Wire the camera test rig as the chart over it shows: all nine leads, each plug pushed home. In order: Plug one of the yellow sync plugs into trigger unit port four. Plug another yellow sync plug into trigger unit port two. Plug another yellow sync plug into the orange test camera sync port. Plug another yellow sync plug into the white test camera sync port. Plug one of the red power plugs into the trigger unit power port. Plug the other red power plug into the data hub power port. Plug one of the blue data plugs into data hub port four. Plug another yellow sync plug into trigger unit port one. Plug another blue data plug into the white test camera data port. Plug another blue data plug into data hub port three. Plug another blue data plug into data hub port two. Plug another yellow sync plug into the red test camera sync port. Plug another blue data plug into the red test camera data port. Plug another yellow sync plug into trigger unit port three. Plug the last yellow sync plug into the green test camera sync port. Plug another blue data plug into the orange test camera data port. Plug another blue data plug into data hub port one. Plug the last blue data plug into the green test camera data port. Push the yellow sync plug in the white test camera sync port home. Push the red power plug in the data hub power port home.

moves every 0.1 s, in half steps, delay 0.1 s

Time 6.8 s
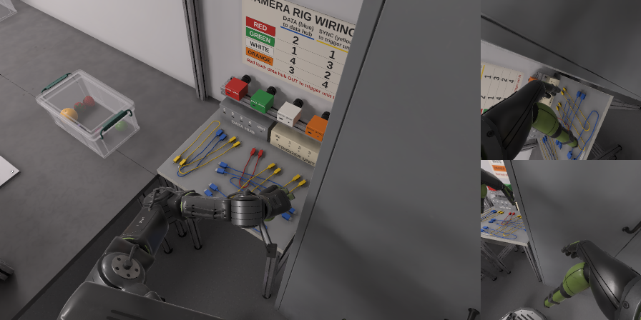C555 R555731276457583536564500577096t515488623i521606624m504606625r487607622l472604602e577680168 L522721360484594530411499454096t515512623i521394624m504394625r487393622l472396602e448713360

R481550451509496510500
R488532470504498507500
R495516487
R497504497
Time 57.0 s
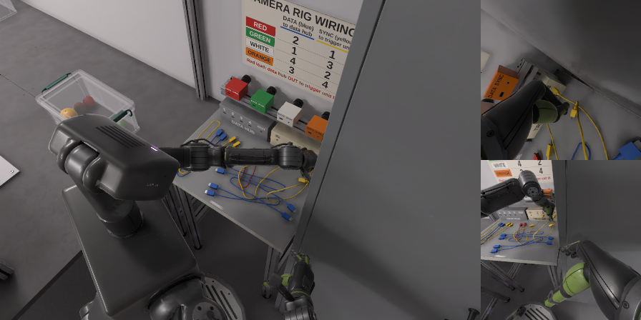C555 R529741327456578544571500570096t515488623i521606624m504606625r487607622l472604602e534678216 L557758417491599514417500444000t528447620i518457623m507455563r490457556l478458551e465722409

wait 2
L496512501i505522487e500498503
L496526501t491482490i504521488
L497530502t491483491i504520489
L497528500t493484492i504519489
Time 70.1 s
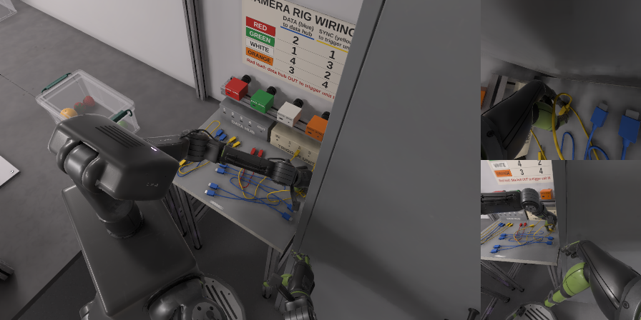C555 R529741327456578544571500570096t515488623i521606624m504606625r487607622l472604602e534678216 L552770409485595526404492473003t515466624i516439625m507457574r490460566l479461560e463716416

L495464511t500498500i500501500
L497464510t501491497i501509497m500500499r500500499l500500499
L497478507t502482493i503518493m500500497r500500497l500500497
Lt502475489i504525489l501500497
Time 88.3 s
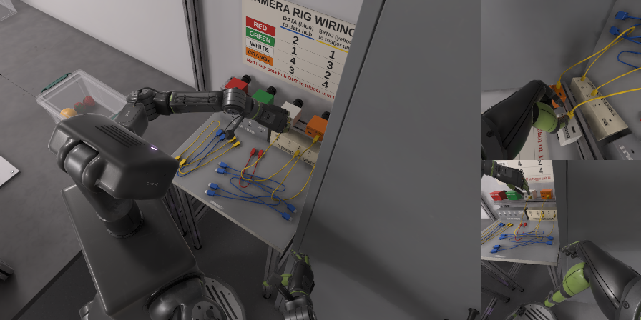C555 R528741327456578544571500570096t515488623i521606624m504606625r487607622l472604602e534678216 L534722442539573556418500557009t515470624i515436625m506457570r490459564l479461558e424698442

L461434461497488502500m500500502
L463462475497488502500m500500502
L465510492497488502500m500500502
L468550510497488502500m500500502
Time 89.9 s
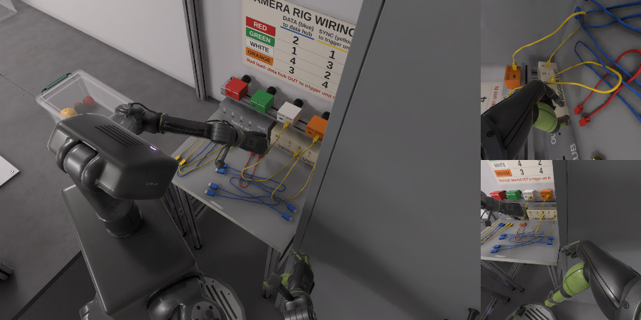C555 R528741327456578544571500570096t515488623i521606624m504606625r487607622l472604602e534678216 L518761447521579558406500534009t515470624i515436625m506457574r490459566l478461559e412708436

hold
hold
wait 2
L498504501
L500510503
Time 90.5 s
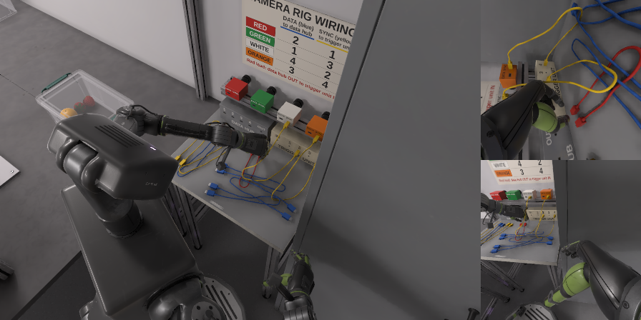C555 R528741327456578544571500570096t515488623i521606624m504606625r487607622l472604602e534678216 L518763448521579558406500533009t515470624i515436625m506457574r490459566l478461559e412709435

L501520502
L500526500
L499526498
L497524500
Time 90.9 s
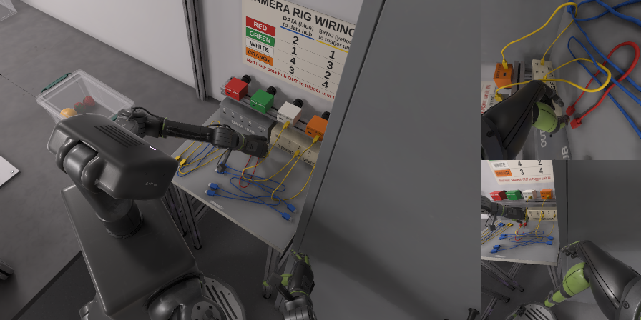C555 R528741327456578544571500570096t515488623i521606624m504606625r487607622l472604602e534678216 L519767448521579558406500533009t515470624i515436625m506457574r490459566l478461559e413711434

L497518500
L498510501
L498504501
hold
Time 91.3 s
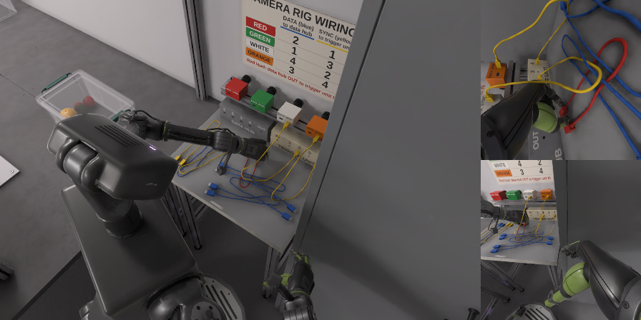C555 R528741327456578544571500570096t515488623i521606624m504606625r487607622l472604602e534678216 L519771448521579558406500533009t515470624i515436625m506457574r490459566l478461559e413713433

hold
L498504501498500501500t500496500i500504500
hold
L497498502t501495500
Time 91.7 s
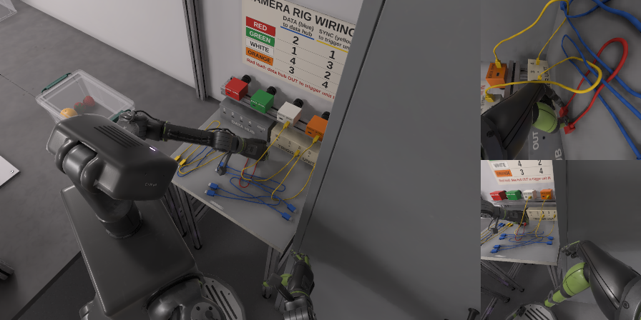C555 R528741327456578544571500570096t515488623i521606624m504606625r487607622l472604602e534678216 L519771448521579558406500534008t514470624i515437625m506457574r490459566l478461559e414713433

L497490502t501496500i501505500
L498476501501504502500t501496500i501505500
L502460499500510500500t500500499i500501500
L509454496500516500500t501491497i501509497m500500499r500500499l500500499
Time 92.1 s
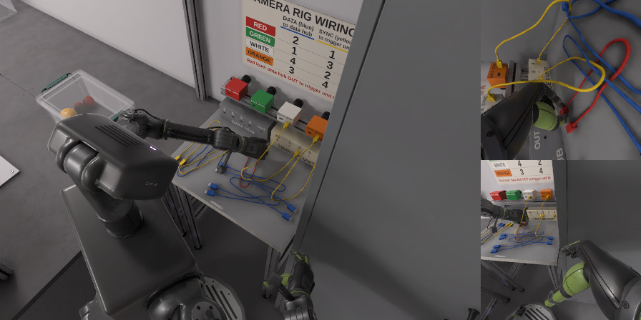C555 R529741327456578544571501570096t515488623i521606624m504606625r487607622l472604602e534678216 L519769448521579558406500535002t515466625i516440626m506457574r490459566l479461559e413711434

L525458494500520500500t502482493i503518492m500500497r500500497l501500497
L536472499500522500500t503475490i505524489
L540490509500520500500m500500497r500500497
L532498514499518498500i504522490m500500497r500500497l501500498
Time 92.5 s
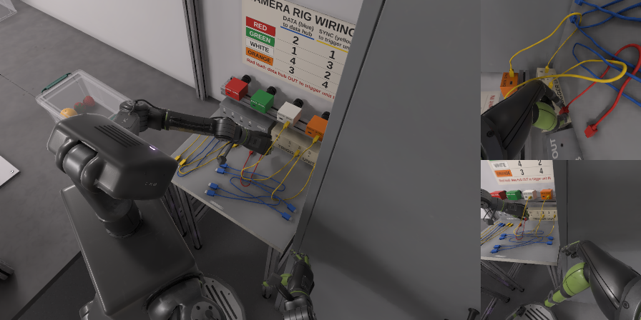C555 R528741327456578544571500570096t515488623i521606624m504606625r487607622l472604602e534678216 L524761448529579554412499548000t515465624i516443625m506457572r490459563l479461557e417705438

L519498516499516498500m500500497l500500498
L506496513500510500500m500500497r500500497l500500498
Lm500500497l500500498
L498498501m500500497r500499497l500499498
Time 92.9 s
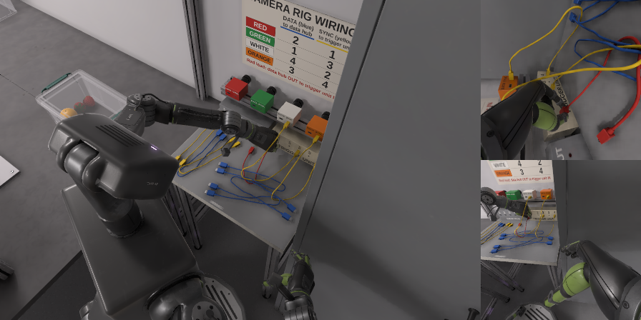C555 R529741327456578544571500570096t515488623i521606624m504606625r487607622l472604602e534678216 L529761451535579551418500557000t515464624i518442625m506457569r490460561l479461555e422701440

hold
Lm500500497r500499498l500499498
hold
Lt505477491m500499498r499499498l500499499
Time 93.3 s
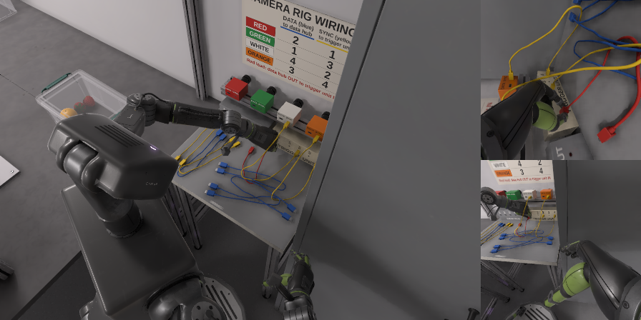C555 R528741327456578544571500570096t515488623i521606624m504606625r487607622l472604602e534678216 L530761451535579550418500557000t514464623i518442625m506456564r490459557l479460552e422701440

L499498496
hold
hold
hold
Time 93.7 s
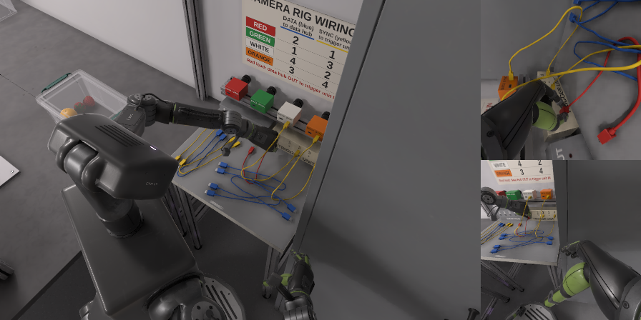C555 R528741327456578544571500570096t515488623i521606624m504606625r487607622l472604602e534678216 L530761451535579550418500557000t515464624i518442625m506456563r490458556l478459551e422701440

L498498504500506500500
L500496510498510501500
L502494513
L506496513
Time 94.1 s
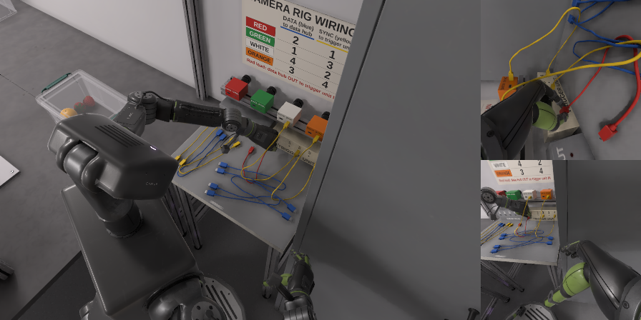C555 R528741327456578544571500570096t515488623i521606624m504606625r487607622l472604602e534678216 L530761452536580549420500560000t515464624i518442625m506456563r490458556l478459551e423699441

L506496508t506477490r500499500
L505496507
L503496505
L503498505
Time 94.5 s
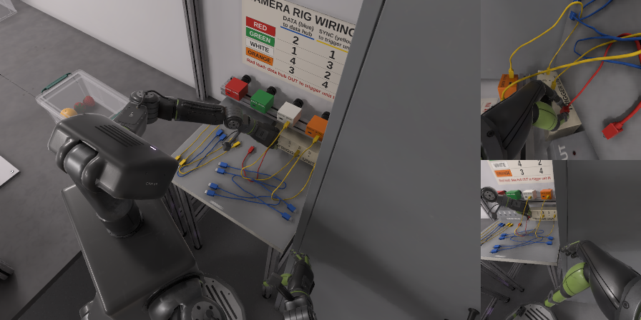C555 R528741327456578544571500570096t515488623i521606624m504606625r487607622l472604602e534678216 L531761454536580548421500561000t517464624i518442625m506456563r490457556l478459551e424699441

L502498506
hold
hold
L502498510t503474488i503526487m500499500
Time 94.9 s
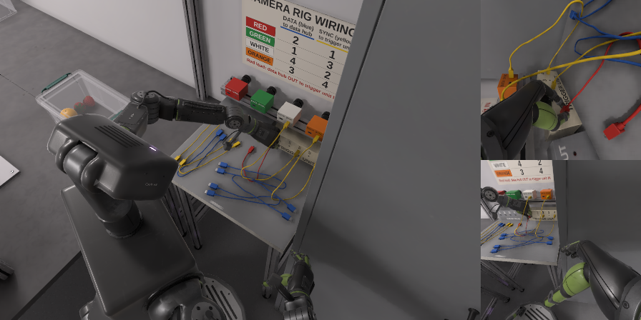C555 R528741327456578544571500570096t515488623i521606624m504606625r487607622l472604602e534678216 L532761454536580548421500561000t518464624i518442625m506456563r490457556l478459551e425699441

L505498518500500500500t503472487i503528485
L504498524500502500500t503471487i504529485
L502496530500506500500t502472487e510492503
L502498530502506499500e508494501
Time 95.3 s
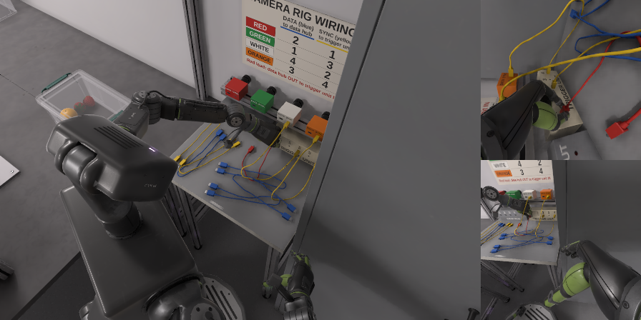C555 R528741326456578544571500570096t515488623i521606624m504606625r487607622l472604602e534678216 L533761456537581546422500563000t519463623i516442625m506455563r490457556l478459551e426699441

L502498530e507500500
L503500529502500499500t500472487e506502498
hold
hold
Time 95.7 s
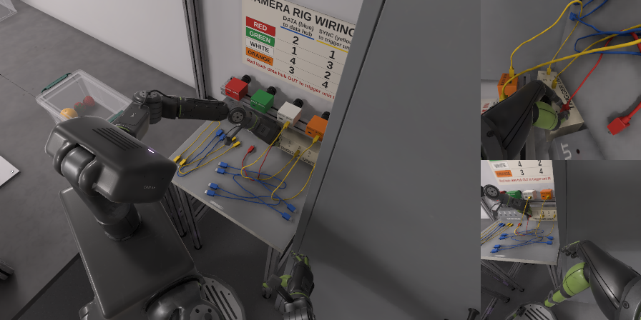C555 R528741326456578545571500570096t515488623i521606624m504606625r487607622l472604602e534678216 L533761456539581544425500566000t521462623i516441625m506455563r490457556l478459551e428698441

L503500525503494498500
L502500513504488499500
L500498500504482499500
L502498499502486499500
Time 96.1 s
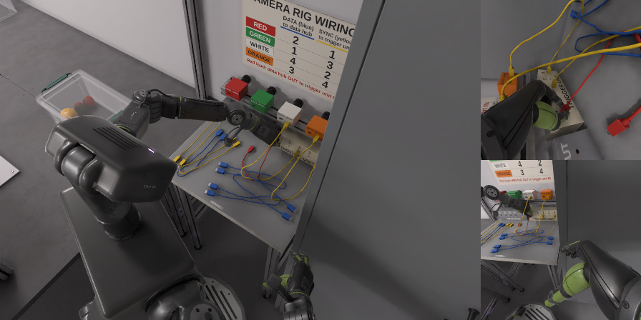C555 R528741326456578545571500570096t515488623i521606624m504606625r487607622l472604602e534678216 L533761456537581546423500563000t520462623i516441625m506455563r490457556l478459551e427698441

hold
hold
hold
Lt500485494i502516494
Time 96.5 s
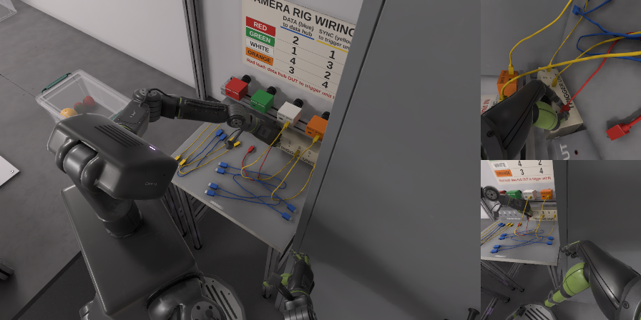C555 R528741327456578544571500570096t515488623i521606624m504606625r487607622l472604602e534678217 L533761456535581548419500559000t519462623i516441625m506455563r490457556l478459551e427697442

Lt500499500i500501500
Lt500502500i500498500
Lt500504500i500496500
Li500496500
hold
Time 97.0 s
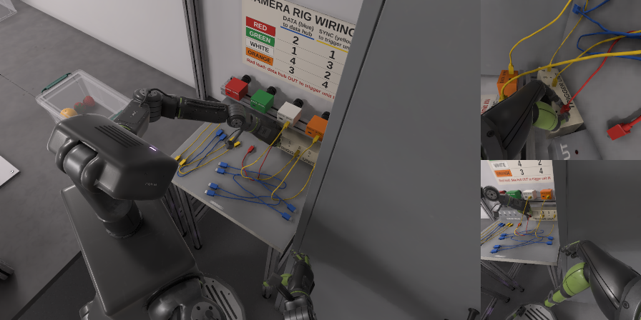C555 R529741327456578544571500570096t515488623i521606624m504606625r487607622l472604602e534678216 L533761456535580548419500559004t519465624i516438625m506455563r490457556l478459551e427697442

Lt499503500i500499500m500500502r500501502l500501502
Lt498503500m500502506r500502504l500501504
L494494495t497503501i499500500m500501504r500501503l500501503
L490490490m500501507r500501506l501501505
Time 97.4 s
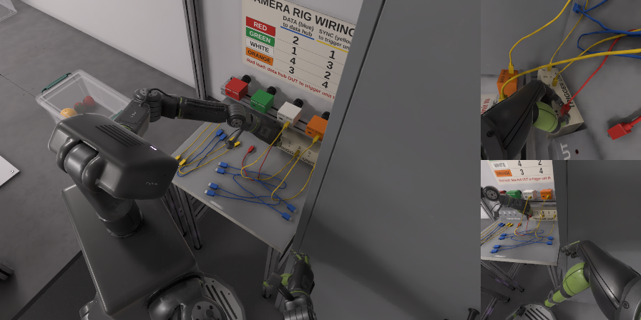C555 R528741327456578544571500570096t515488623i521606624m504606625r487607622l472604602e534678216 L533761456535580549419500559008t518468624i516436625m506455564r490458557l478459552e427697442

L480484482l501501504
L463478472t499500500m500500505r500501505l501501504
L444478476502498499500r500500502
L425484491m500500502r500500502
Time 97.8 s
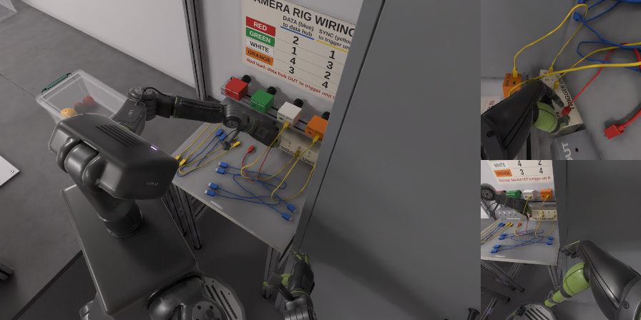C555 R529741327455578544571501570096t515488623i521606624m504606625r487607622l472604602e534678216 L529758453535580549419500558010t516471625i515436625m507457572r490460564l479461558e422696442

L420500505502500499500
L429520513
L448530512
L470528506
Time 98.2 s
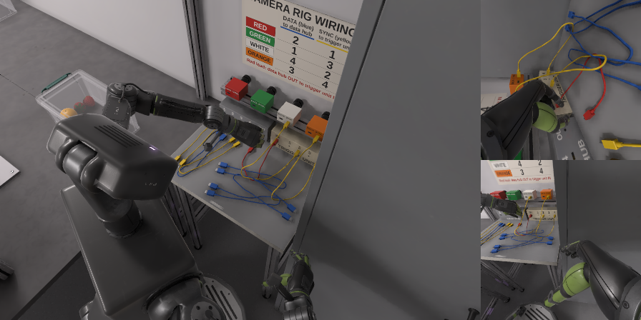C555 R528741327456578544571500570096t515488623i521606624m504606625r487607622l472604602e534678216 L513758453535579550419500558009t515471624i515436625m507457574r490460566l479461559e408691442

L488518501502500499500
L496508498
hold
hold
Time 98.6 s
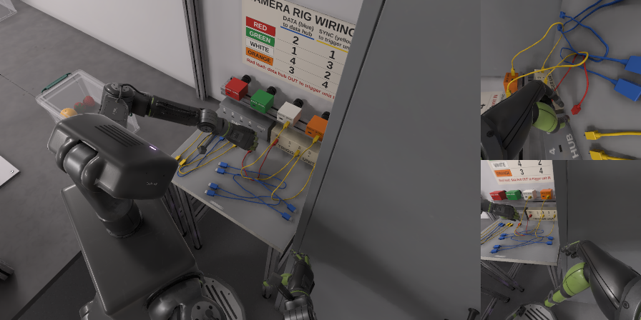C555 R528741327456578544571501570096t515488623i521606624m504606625r487607622l472604602e534678216 L509763454536579550419500558009t515471624i515436625m507457574r490460566l479461559e405692442

L500502500
L500510500
L499520498
L498526497
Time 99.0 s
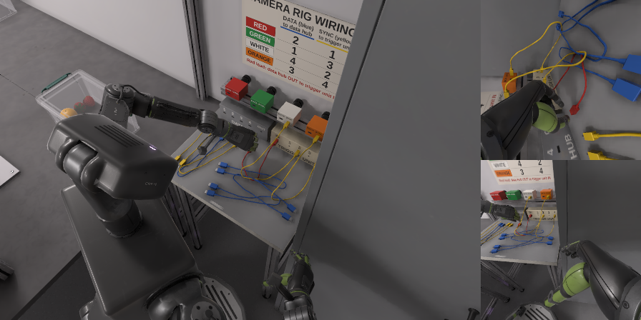C555 R528741327456578544571500570096t515488623i521606624m504606625r487607622l472604602e534678216 L509764454536579550419500558009t515471624i515436625m507457574r490460566l479461559e406692442

L499528498
L499524498500502500500
L497516500
L499508498
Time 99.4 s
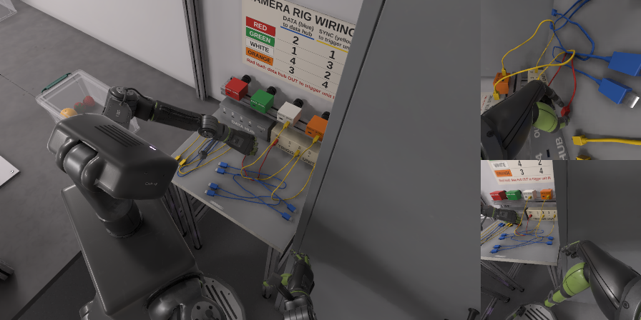C555 R528741327456578544571500570096t515488623i521606624m504606625r487607622l472604602e534678216 L509771454536579550419500559009t515471624i515436625m507457574r490460566l479461559e408695441

L498504497
hold
hold
Lt501495500i501505500
hold
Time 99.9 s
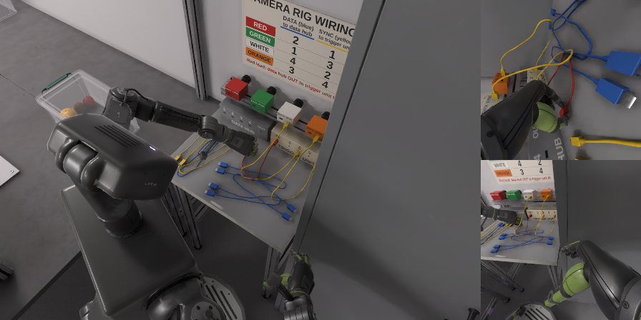C555 R528741327456578544571500570096t515488623i521606624m504606625r487607622l472604602e534678216 L509771454536579550419500559009t515471624i515436625m507457574r490460566l479461559e408695441

Lt501495500i501506500
L497492500t500495500i501507500
L497478500t500495500i501507500
L503456505500498500500t500496498i501505498
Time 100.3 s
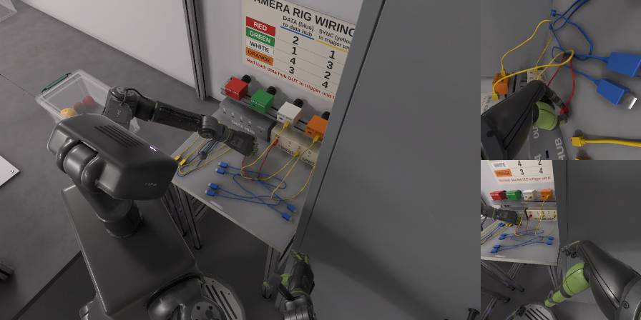C555 R528741327456578544571500570096t515488623i521606624m504606625r487607622l472604602e534678216 L509770454536579550419500559002t515466625i516441626m507457574r490460566l479461559e408695441

L508444511t501486495i502514494m500500498r500500498l500500498
L517454525t503477490i504522489m500500497r500500497l501500497
L525474532500498500500t503474489i504524488m500500497
L522490528i504524489m500500497r500500497l501499497
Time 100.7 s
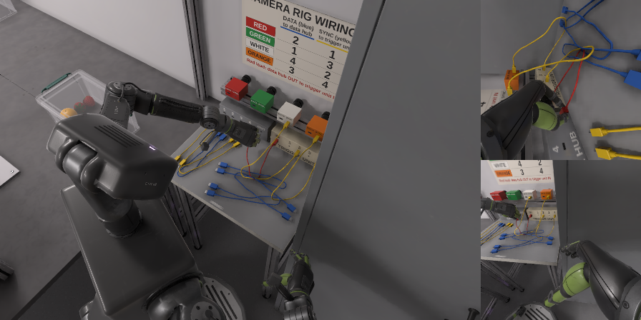C555 R528741327456578544571500570096t515488623i521606624m504606625r487607622l472604602e534678216 L512761458535579550418500558000t515465624i516443625m507456572r490460564l479461557e408691442

L514498520i504524489m500500497r500500497
L504500509t504476490m500500497l500500498
Lm500500497r500500497l500500498
hold
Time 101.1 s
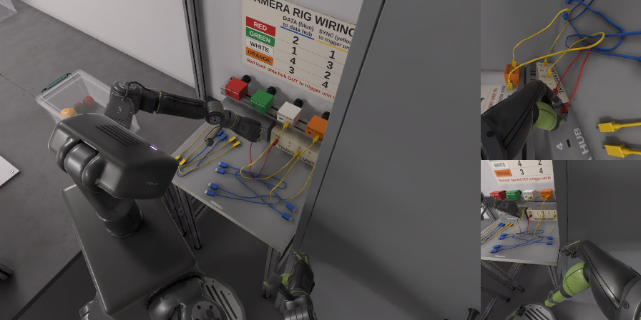C555 R528741327456578544571500570096t515488623i521606624m504606625r487607622l472604602e534678216 L515761462535579551418500557000t514464624i516442625m507456568r490460561l479460555e411691443

Lm500500497r500499497l500499498
L500498500
L503500500502498499500t505476490m500500497r500499498l500499498
L504502502500496497500
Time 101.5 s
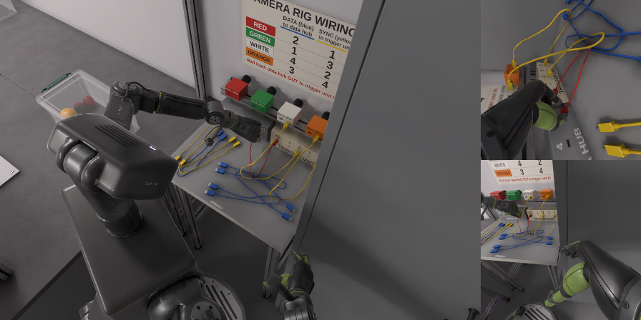C555 R528741327456578544571500570096t515488623i521606624m504606625r487607622l472604602e534678216 L515761462535579551418500557000t514464624i516442625m507456565r490459558l479460552e411691443

L503502505
L505500507m500499499r500499499l500499499
L503498505e510494503
L502496506
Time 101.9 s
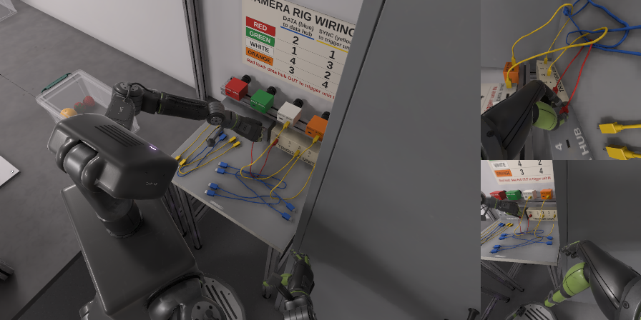C555 R528741327456578544571500570096t515488623i521606624m504606625r487607622l472604602e534678216 L516762463535578551417501556000t515464624i516442625m507456563r490459557l478459551e412692443

L503496508
L503498508501502502500
hold
L501498504
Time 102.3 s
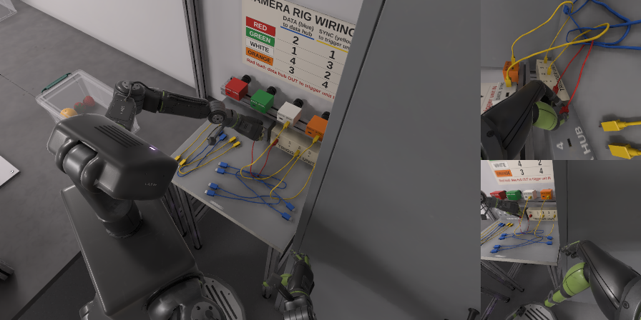C555 R528741327456578544571500570096t515488623i521606624m504606625r487607622l472604602e534678216 L517761464535579551417500556000t516464624i516442625m507455563r490458556l478458551e414691443

hold
hold
hold
L498500511498506501500
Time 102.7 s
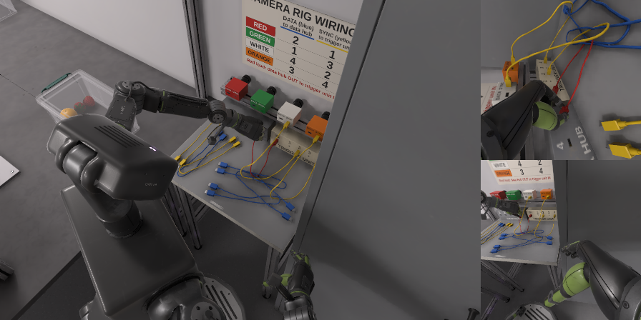C555 R528741327456578544571500570096t515488623i521606624m504606625r487607622l472604602e534678216 L517761464535579551418500557000t516464624i516442625m507455563r490458556l478458551e414691443

L501498519497512502500t503471487i506528486r499499500e511494502
L502496523498512501500t503470486i506530485e510502500
L504496527502508499500e509510499
L504500527502506499500e508512497
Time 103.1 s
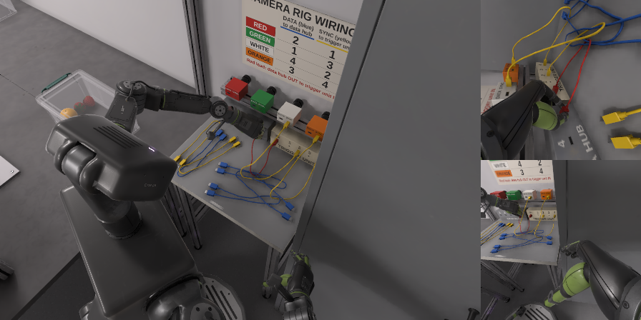C555 R528741327456578544571500570096t515488623i521606624m504606625r487607622l472604602e534678216 L517761466538580547422500563000t516463624i516442625m507455563r490457556l478458550e416691444

L504498527500504497500e508510497
hold
L504502524
Li506532484
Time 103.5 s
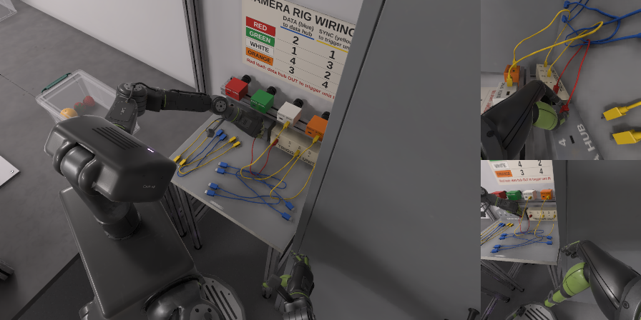C555 R528741326456578545571500570096t515488623i521606624m504606625r487607622l472604602e534678216 L517761466540580544425501566000t518462623i516441626m507455563r490457556l478458550e416692443

L503500522
L502502510503488500500
L502502499503480500500
L500500497
hold
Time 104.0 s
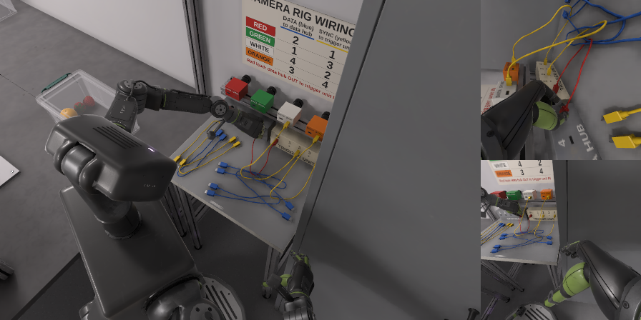C555 R528741327456578544571500570096t515488623i521606624m504606625r487607622l472604602e534678216 L517761466536580548420500560000t517463623i516442626m507455563r490457556l478458550e416689444

L500500503502498499500
hold
hold
Lt503477490i505524489
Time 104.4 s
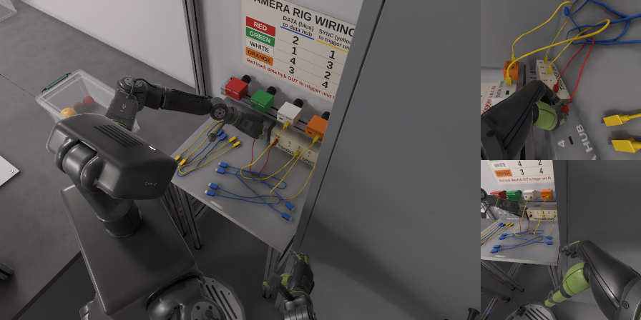C555 R528741327456578544571500570096t515488623i521606624m504606625r487607622l472604602e534678217 L517761466536579549419500559000t516463624i516442626m507455563r490457556l478458550e416688444

Lt501492497i502508497
Lt500501500i500499500
Lt500503500i500497500
Lt500505500i499495500
Lt499506500i499495499m500502503r500501502l500502504
